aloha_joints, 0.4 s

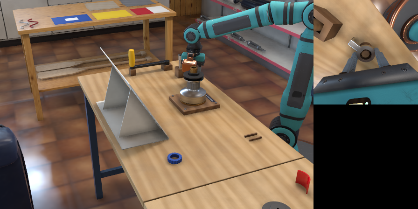R joints 32 -10 121 0 70 -100, 460 -246 862, 0 0 -100, -93 36 0, 51. Camera 884 1492 1648, -12 -88 -47, -99 15 -2
[0.553, -0.182, 2.103, 0.002, 1.221, -1.751, 0.46]

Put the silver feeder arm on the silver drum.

[0.547, -0.193, 2.074, 0.003, 1.260, -1.728, 0.37]
